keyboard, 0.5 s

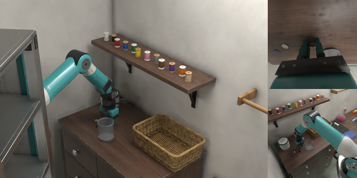R -127 1134 1681, 0 100 0, 75 0 -66, 20. Camera 1159, 0 48 88, 100 0 0

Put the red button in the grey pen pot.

> r106 s10 e10 x20
